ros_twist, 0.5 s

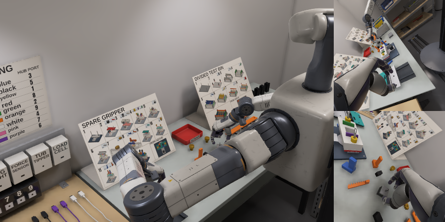R 539 -237 61, -1 0 -100, 77 64 0, 26, tips 15 19 124, 15 75 126, 6 43 74, -10 40 66, -22 39 60. L 415 296 169, 0 0 -100, -9 100 0, 31, tips 14 -24 125, 24 -70 125, 7 -70 125, -10 -40 66, -22 -39 60. Base. Camera -325 947 1059, 63 -60 -50, -69 -72 0

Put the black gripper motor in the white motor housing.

right_twist: {linear: {x: 0.000, y: 0.000, z: -0.021}, angular: {x: 0.00, y: 0.00, z: 0.00}}
right_gripper: {position: 0.025}
right_thumb: {thumb_x: 0.000, thumb_y: 0.005, thumb_z: 0.000}
right_index: {index_x: 0.000, index_y: -0.006, index_z: 0.000}
right_middle: {middle_x: 0.000, middle_y: 0.000, middle_z: 0.000}
right_ring: {ring_x: 0.000, ring_y: 0.000, ring_z: 0.000}
right_little: {little_x: 0.000, little_y: 0.000, little_z: 0.000}
left_twist: {linear: {x: 0.000, y: 0.000, z: 0.000}, angular: {x: 0.00, y: 0.00, z: 0.00}}
left_gripper: {position: 0.031}
left_thumb: {thumb_x: 0.000, thumb_y: 0.000, thumb_z: 0.000}
left_index: {index_x: 0.000, index_y: 0.000, index_z: 0.000}
left_middle: {middle_x: 0.000, middle_y: 0.000, middle_z: 0.000}
left_ring: {ring_x: 0.000, ring_y: 0.000, ring_z: 0.000}
left_little: {little_x: 0.000, little_y: 0.000, little_z: 0.000}
cmd_vel: {linear: {x: 0.000, y: 0.000}, angular: {z: 0.000}}
